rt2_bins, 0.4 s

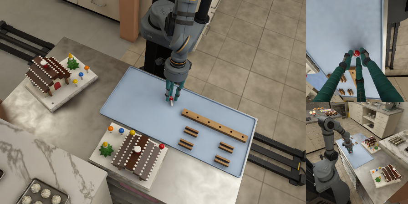R 417 214 28, 15 9 -99, -85 -50 -17, 29. Base. Camera 1060 332 1008, -50 -16 -85, -43 90 8

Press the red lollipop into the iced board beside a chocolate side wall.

0 128 128 127 128 128 128 198 128 128 128
